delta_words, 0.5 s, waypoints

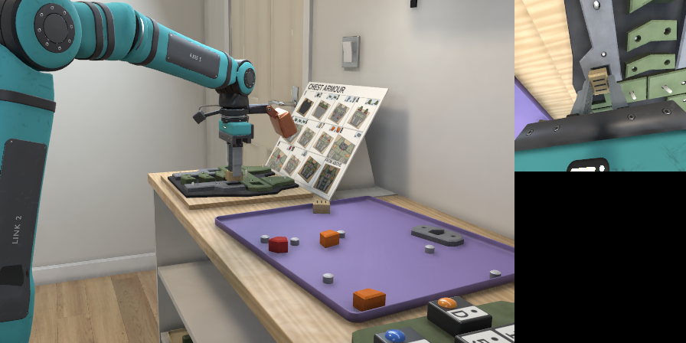R -55 266 1275, 0 100 0, -35 0 94, 27. Base. Camera 333, 0 21 98, 100 0 0

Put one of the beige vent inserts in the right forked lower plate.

R right 1 down 4 away 5 ccw 1 close 11 B500500500
